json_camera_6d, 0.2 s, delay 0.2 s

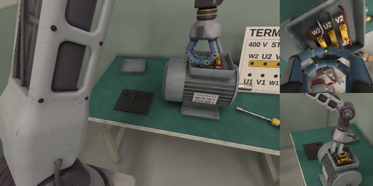R 228 -111 547, 11 85 51, 76 26 -59, 5, tips 19 -11 130, 18 10 131, -18 7 130, -18 -5 129. Base. Camera 535, -7 -73 -68
{"arm": {"position": [0.228, -0.111, 0.547], "rotation": [0.637, -0.456, 0.621, 0.763, 0.259, -0.592], "gripper": 0.005, "thumb": [0.019, -0.011, 0.130], "index": [0.018, 0.010, 0.131], "middle": [-0.018, 0.007, 0.130], "ring": [-0.018, -0.005, 0.129]}, "base": [0.000, 0.000, 0.000]}

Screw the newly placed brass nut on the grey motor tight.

{"arm": {"position": [0.225, -0.111, 0.551], "rotation": [0.812, -0.336, 0.477, 0.583, 0.499, -0.641], "gripper": 0.000, "thumb": [0.019, -0.007, 0.129], "index": [0.018, 0.003, 0.127], "middle": [-0.018, 0.003, 0.128], "ring": [-0.018, -0.002, 0.128]}, "base": [0.000, 0.000, 0.000]}
